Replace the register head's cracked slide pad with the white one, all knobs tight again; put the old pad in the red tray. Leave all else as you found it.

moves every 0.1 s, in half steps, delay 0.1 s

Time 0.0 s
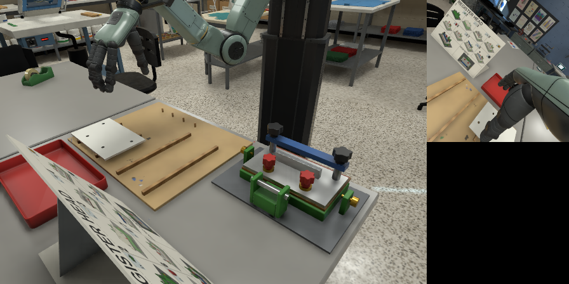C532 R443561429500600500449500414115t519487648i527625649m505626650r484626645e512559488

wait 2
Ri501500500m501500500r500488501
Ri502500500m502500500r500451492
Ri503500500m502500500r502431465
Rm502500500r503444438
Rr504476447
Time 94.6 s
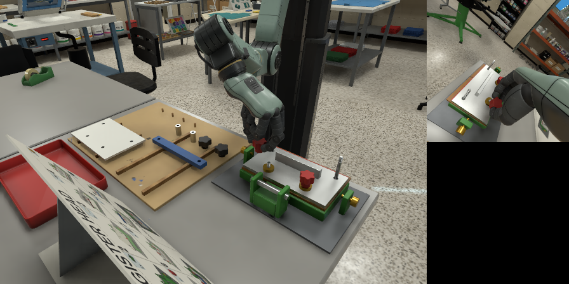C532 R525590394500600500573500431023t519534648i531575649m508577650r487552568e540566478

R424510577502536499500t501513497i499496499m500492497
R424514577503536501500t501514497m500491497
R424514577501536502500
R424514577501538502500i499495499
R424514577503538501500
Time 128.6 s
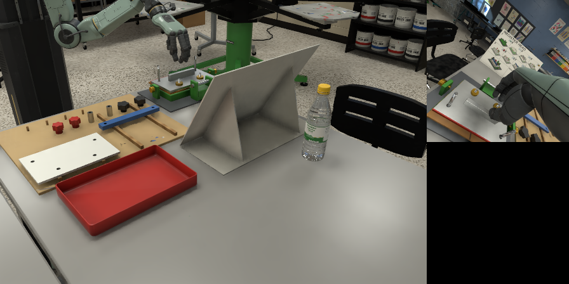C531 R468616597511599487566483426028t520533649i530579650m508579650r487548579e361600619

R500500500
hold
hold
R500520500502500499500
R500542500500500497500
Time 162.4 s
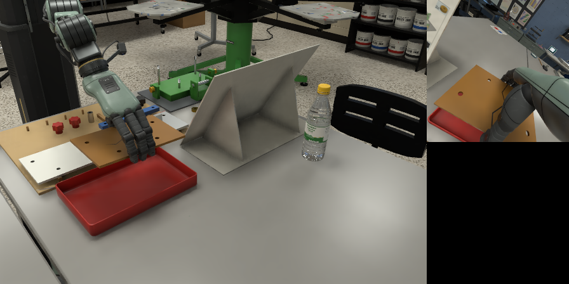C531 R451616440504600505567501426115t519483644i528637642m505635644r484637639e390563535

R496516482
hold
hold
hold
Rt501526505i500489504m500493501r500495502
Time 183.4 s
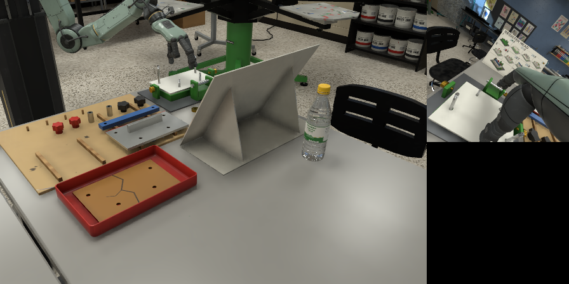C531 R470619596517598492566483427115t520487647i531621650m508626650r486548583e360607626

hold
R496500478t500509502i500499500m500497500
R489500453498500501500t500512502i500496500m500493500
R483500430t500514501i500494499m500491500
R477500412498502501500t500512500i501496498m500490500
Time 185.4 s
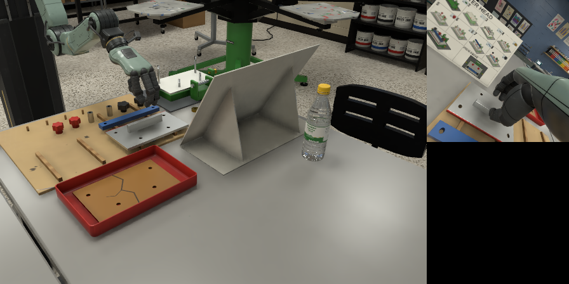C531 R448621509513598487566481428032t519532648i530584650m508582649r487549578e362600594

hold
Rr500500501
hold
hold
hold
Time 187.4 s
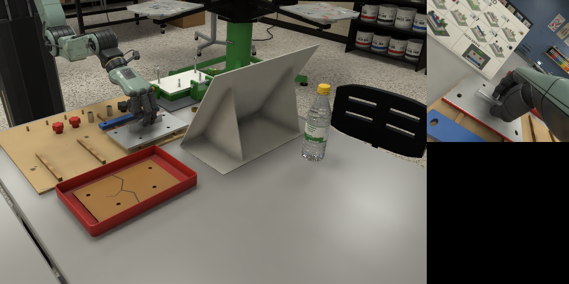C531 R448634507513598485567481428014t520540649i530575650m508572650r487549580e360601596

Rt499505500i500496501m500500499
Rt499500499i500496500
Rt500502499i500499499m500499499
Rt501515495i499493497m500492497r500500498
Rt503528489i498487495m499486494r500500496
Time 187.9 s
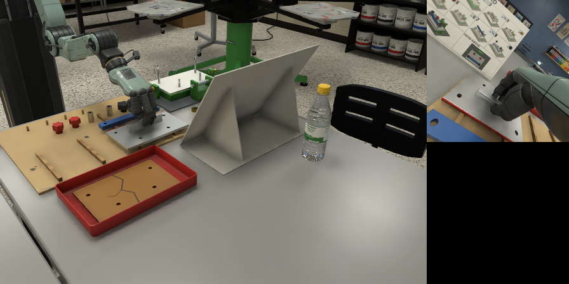C531 R448635507512598485567481428010t520543649i531571650m508572650r487549580e360601596

Rt505537483i497482493m499482492
R500486500r500500496
R501470504r500500497
R505456516r500500497
R508450537m498483491r500501497
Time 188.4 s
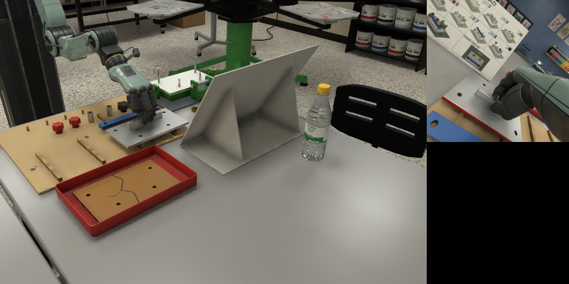C531 R448631508512598486567481428006t520545648i530570650m509570650r487549574e360601596

R512454561
R519462579r500501497
R522468590499500498500
R524472596r500501497
R522472600
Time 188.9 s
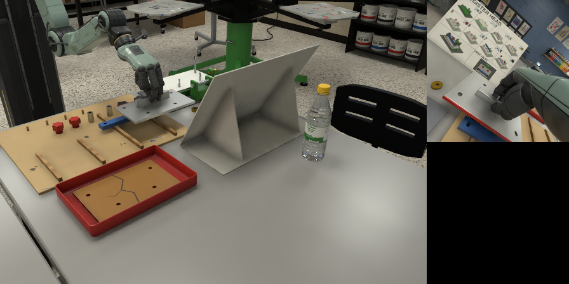C531 R453621530513598485567480428006t520545648i530571650m507570650r487550569e359605606

R522472600500502500500
R523474598
R525474600
R525474600
R522474600500500500500
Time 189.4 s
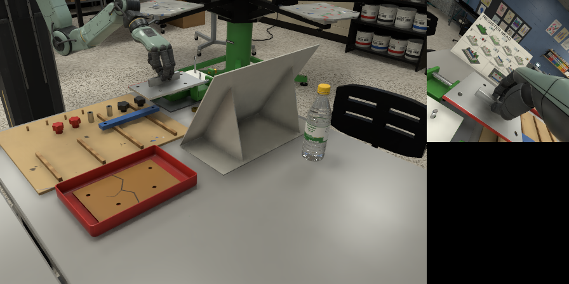C531 R460615557513598484566480427006t520545648i530571650m507570650r487551568e360606616

R522474600
R525476600499500498500
R523480598
R521484595
R520488584
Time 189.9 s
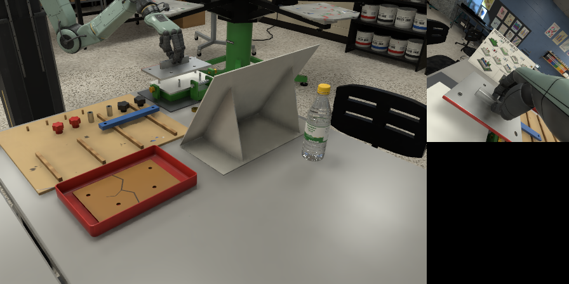C531 R465610582513598483565479427006t520545648i530571650m507570650r487551568e362606622

R517494570
R513496556
R509496541
R503496523t504534484i497482492r500501499
R501496507
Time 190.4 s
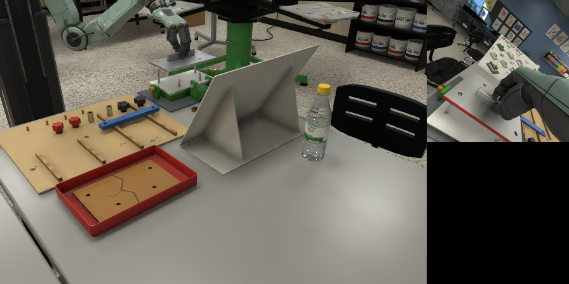C531 R469610598513598483565479427006t520545648i530571650m507570650r487551568e365605628

hold
hold
hold
R498498501498498501500
R498500501498496504500
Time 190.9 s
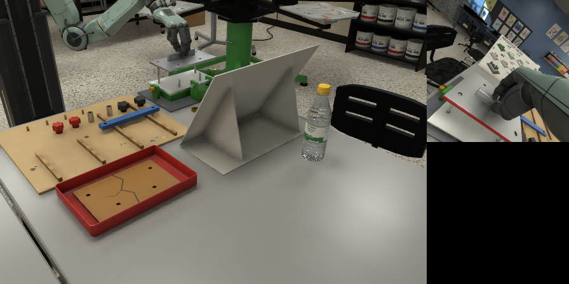C531 R469610598513598484566479428006t520545648i530570650m507570650r487552567e365605628

R498500501500496503500
hold
R498498501
R498502501
R498508501
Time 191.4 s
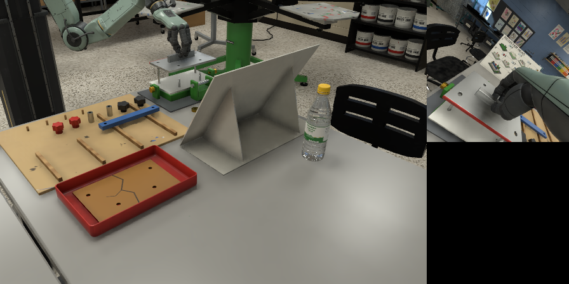C531 R469611598512598484568480429006t520545648i530570650m507570650r487552567e365605628

R498510501
R498510501
R498508501
hold
hold
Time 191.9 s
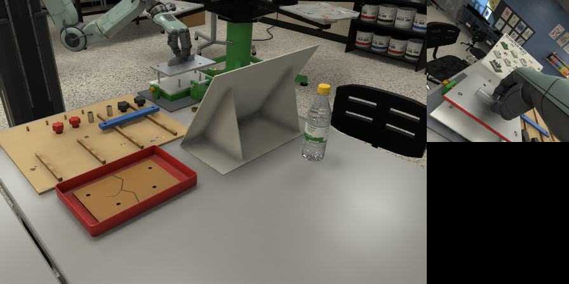C531 R469615599512598484568480429006t520545648i530570649m507570650r487552567e363606628

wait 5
R497494500
hold
hold
hold
R498510501
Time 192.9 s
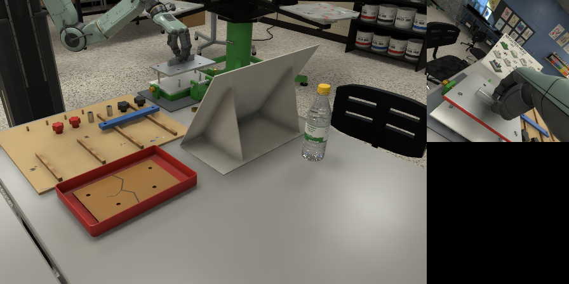C531 R469615598512598484568480429006t520545648i530570649m507570650r487552567e363606628

R498524501t503534485m500482491
R497532500
R499532498
R498532501
R498530501
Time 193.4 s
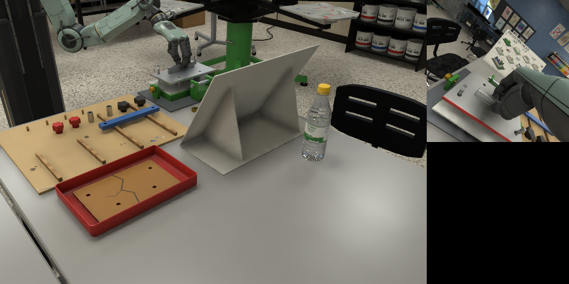C531 R469624598511598484568480429006t520545648i530570649m509570650r487552567e359607628

R498528501
R499520498
R500508500
R498498501
hold
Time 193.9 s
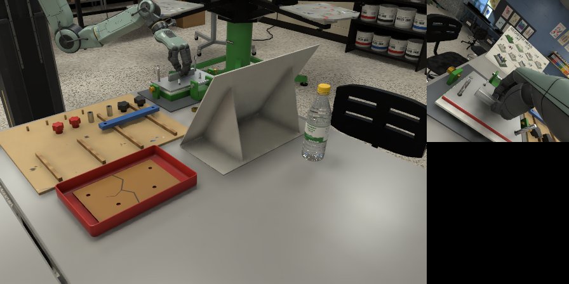C531 R469630598512598484567480429006t520545648i530570649m509570650r487552567e357608628

hold
R500500500t502526489i498486495m498487493
Rt500509497i499495499m499495498
R498498501498500501500t500499500i500501500m501500500
R500500500m501500500
Rm500500499
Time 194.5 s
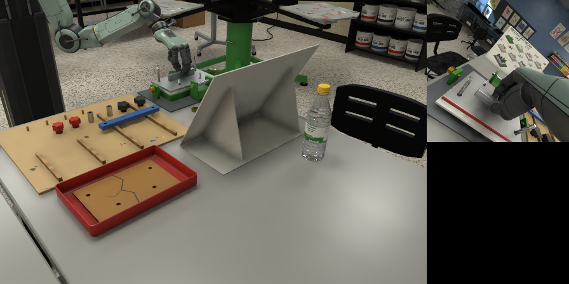C531 R469629598511598483568480429009t520543649i530572650m510571650r487552567e357608628

Rt500500499i500501500m499501500
Rt500498500i500503500m500503500
Rt500492500i500507500m500506500r500499504
Rt500489500i500509500m499508499r500497507
R499496498t500492500i500506500m499505500r500497508
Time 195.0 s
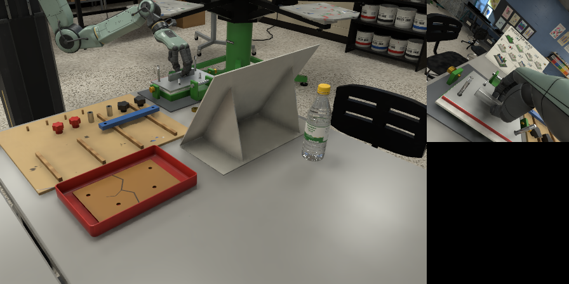C531 R469630598511598483568480429020t520538649i530577650m510577650r487551569e357608628

R499478498t500497500i500502500m499502500r500499507
R500460497i500499500r500500505
R505458484503498500500i500498500r500500503
R512464463504498502500r500500502
R522474434506496505500
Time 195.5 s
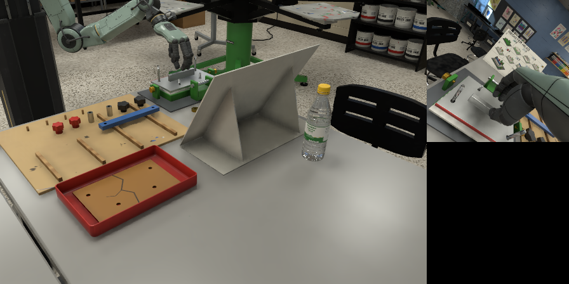C531 R469622596511598484568481430028t520532649i530580650m508580650r487549579e360607627

R530486411509494508500
R533498399509494508500
R534508395511492507500
R534518395511492507500
R533528399509494505500
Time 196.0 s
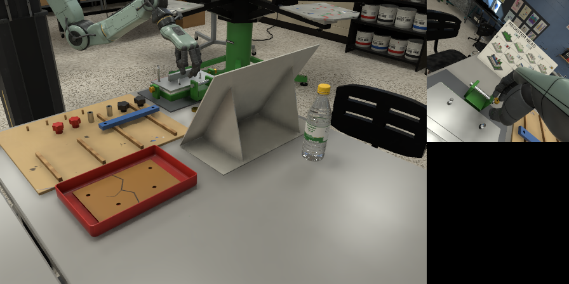C531 R478621571504600494574493433028t520533649i530579650m508580650r487549579e373601616

R528536412506494505500
R523540426505496504500
R519536442
R512528457
R507516479499500498500
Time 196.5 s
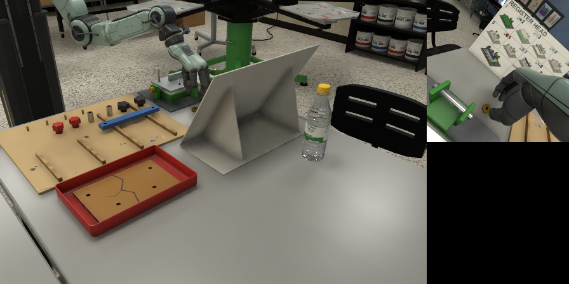C531 R485631549499600500576501435028t520533649i530579650m508580650r487549580e384592602

hold
hold
hold
hold
hold
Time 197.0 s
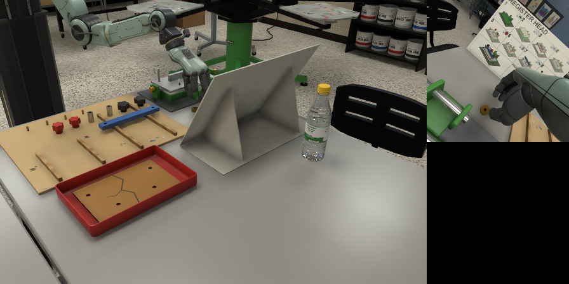C531 R485632548500600500576500435028t520533649i530579650m508580650r487549580e384592602

hold
R500500500
R502500499
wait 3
Rt500499501i500503501m500499499
R501500502t500489502i499514503m499490493
Rt499474502i496529502m498478474
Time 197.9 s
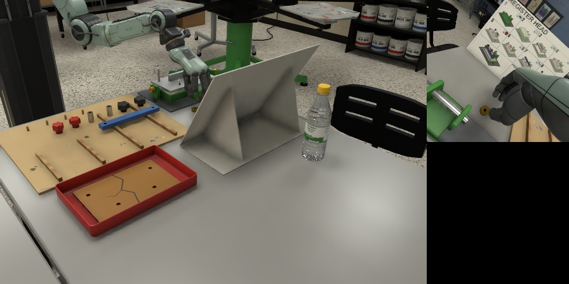C531 R485632548500600500576500435029t520532649i530580650m508580650r487549580e384592602

R500500500t500463499i494535499m499477456
Rt500467497i491529496m502485457
Rm501495473
Rm500498489
Rm500500494
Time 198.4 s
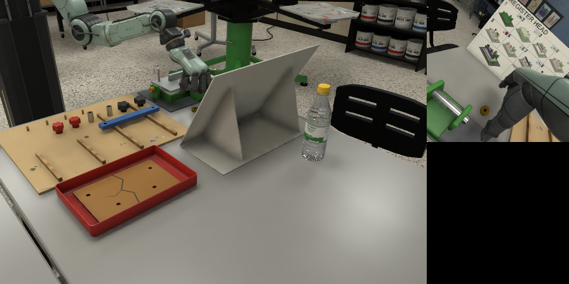C531 R485632548500600500576500435079t519489648i521623649m508552596r487549580e384592602

Rm500501496
hold
Rt500503501i499499500
R498508501t500508501i499496501
R495518506t500511501i499493500
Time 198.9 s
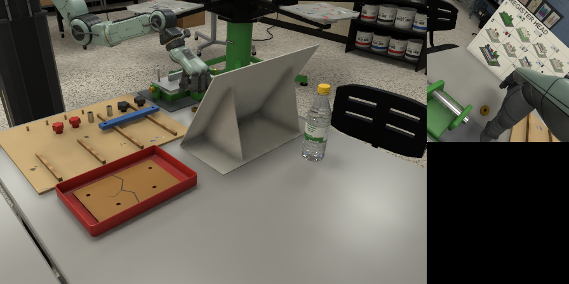C531 R485632548500600500576500435078t519489648i520620650m508553590r487549580e384592602

R493522508t500511500i500493500
R495518506t500510500i500492499
R498512504t500510500i500492500
Rt500509499i500491500
Rt500510493i500490494
